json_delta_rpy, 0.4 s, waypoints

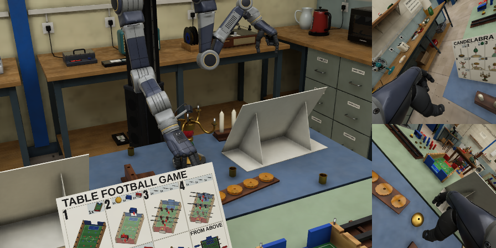R 536 -371 144, 0 0 -100, 100 -10 0, 74, tips 15 3 125, 24 91 125, 7 91 126, -10 40 66, -21 39 59. L 303 400 367, 1 0 -100, -88 -47 0, 43, tips 15 -7 124, 15 -87 126, 6 -44 74, -10 -40 66, -21 -39 60. Base. Camera 1388 -1201 811, -66 64 -39, 71 71 -3

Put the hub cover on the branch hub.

{"right": {"position": {"x": 12.6, "y": -5.9, "z": -131.3}, "rotation": {"roll": -0.2, "pitch": -0.8, "yaw": -1.9}, "thumb": {"thumb_x": 0.0, "thumb_y": 0.1, "thumb_z": 0.0}, "index": {"index_x": 0.0, "index_y": 0.2, "index_z": 0.0}, "middle": {"middle_x": 0.0, "middle_y": 0.2, "middle_z": 0.0}, "little": {"little_x": -0.5, "little_y": 0.1, "little_z": -0.5}}, "left": {"position": {"x": 1.0, "y": -0.3, "z": -0.1}, "rotation": {"roll": 0.0, "pitch": -0.1, "yaw": 0.0}, "thumb": {"thumb_x": 0.0, "thumb_y": 0.3, "thumb_z": 0.0}, "index": {"index_x": 0.0, "index_y": -0.2, "index_z": 0.0}, "middle": {"middle_x": 0.0, "middle_y": 0.0, "middle_z": 0.1}, "ring": {"ring_x": 0.0, "ring_y": 0.0, "ring_z": 0.1}, "little": {"little_x": 0.3, "little_y": 0.0, "little_z": 0.1}}}
